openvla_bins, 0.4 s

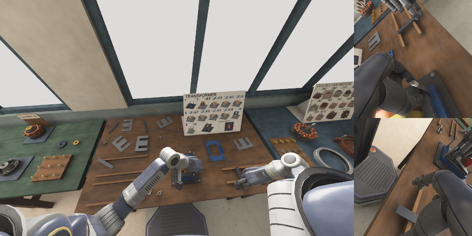R 366 345 611, 1 67 74, -99 10 -8, 96, tips 15 -12 123, 24 105 124, 7 106 126, -10 40 66, -21 39 59. L 90 297 643, 3 65 76, -99 10 -5, 6, tips 15 -32 124, 16 -61 126, 7 -45 62, -10 -43 56, -22 -42 51. Base. Camera 1541, 0 -65 -76

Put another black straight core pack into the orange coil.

128 128 128 128 128 128 255 128 128 128 128 128 128 128 128 128 128 128 128 128 128 128 128 132 132 128 128 128 0 128 134 130 127 121 130 128 128 128 128 128 128 128 128 128 128 128 128
